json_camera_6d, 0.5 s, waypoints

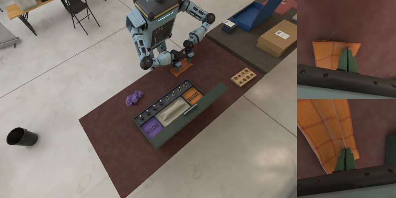R 302 -294 1480, 26 62 74, 55 53 -64, 2. L 437 -401 1520, 26 63 73, 55 53 -65, 2. Base. Camera 2036, -9 -45 -89
{"right": {"position": [0.302, -0.294, 1.480], "rotation": [0.792, -0.575, 0.206, 0.552, 0.529, -0.645], "gripper": 0.002}, "left": {"position": [0.437, -0.401, 1.520], "rotation": [0.794, -0.571, 0.208, 0.550, 0.529, -0.646], "gripper": 0.002}, "base": [0.000, 0.000, 0.000]}

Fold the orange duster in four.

{"right": {"position": [0.305, -0.290, 1.485], "rotation": [0.792, -0.574, 0.210, 0.598, 0.655, -0.463], "gripper": 0.000}, "left": {"position": [0.440, -0.396, 1.525], "rotation": [0.794, -0.572, 0.206, 0.593, 0.656, -0.466], "gripper": 0.000}, "base": [0.000, 0.001, 0.000]}
